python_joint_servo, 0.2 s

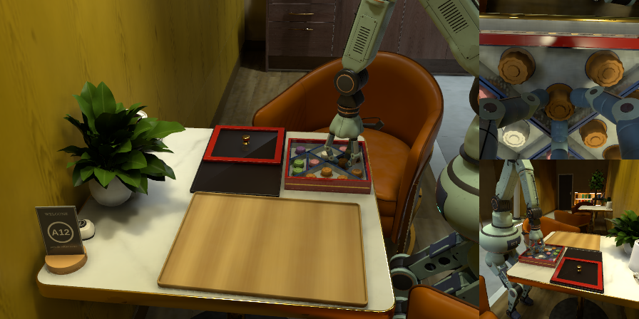R joints 11 23 133 8 14 -90, 313 -71 788, 0 0 -100, 32 95 0, 26, tips 0 -20 147, 18 10 147, -18 11 147. Torso joints 230. Base. Camera 216 1231 1538, 26 -82 -50, -96 -29 -2
arm.servo_j([0.200, 0.410, 2.325, 0.132, 0.246, -1.570])
arm.gripper.move(0.026)
arm.move_thumb(0.000, -0.020, 0.147)
arm.move_index(0.018, 0.010, 0.147)
arm.move_middle(-0.018, 0.011, 0.147)
torso.move(0.230)
base.move(0.000, 0.000, 0.000)

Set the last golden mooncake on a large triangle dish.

arm.gripper.move(0.028)
arm.move_thumb(0.000, -0.022, 0.147)
arm.move_index(0.020, 0.011, 0.147)
arm.move_middle(-0.020, 0.012, 0.147)
